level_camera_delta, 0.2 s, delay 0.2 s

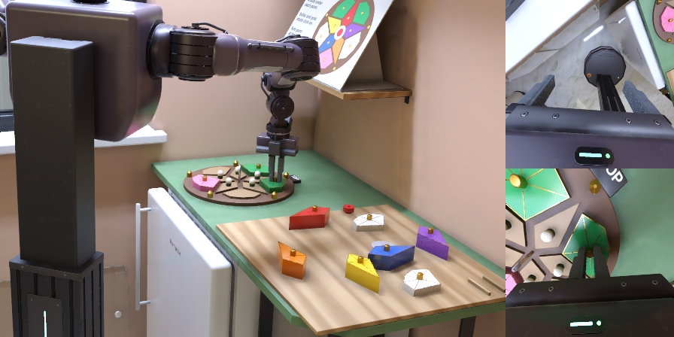R 100 712 2061, 0 100 0, 97 0 -24, 11. L -459 339 2002, 0 100 0, 96 0 -27, 110. Base. Camera 755, 2 32 95, 100 -5 0

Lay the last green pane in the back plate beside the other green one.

R500501500500500500514 L500500500500500500500 B500500500
